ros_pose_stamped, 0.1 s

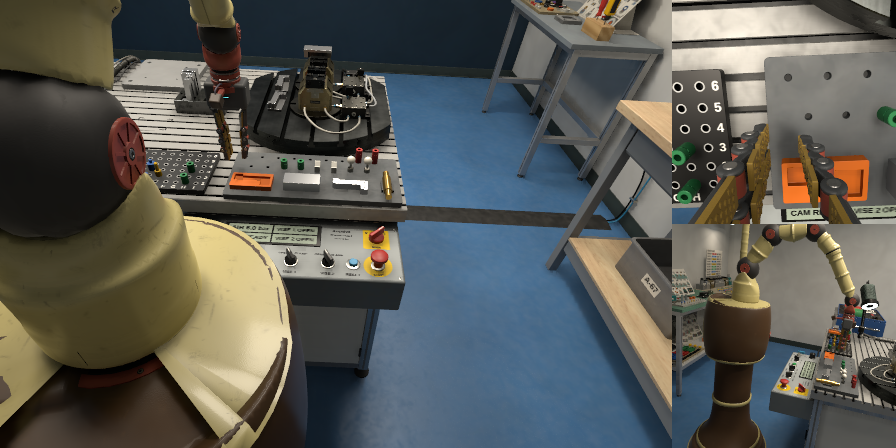R 627 -104 975, 0 0 -100, -23 -97 0, 28. Base. Camera -251 -154 1505, 72 -18 -67, -21 -98 4
pose: {position: {x: 0.6268, y: -0.1040, z: 0.9750}, orientation: {x: -0.993, y: 0.116, z: 0.001, w: 0.002}}
gripper: {position: 0.0278}
base: {forward: 0.0000, left: 0.0000, turn_left: 0.000}

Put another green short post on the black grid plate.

pose: {position: {x: 0.6215, y: -0.1507, z: 0.9737}, orientation: {x: -0.993, y: 0.116, z: 0.001, w: -0.002}}
base: {forward: -0.0001, left: -0.0001, turn_left: 0.000}
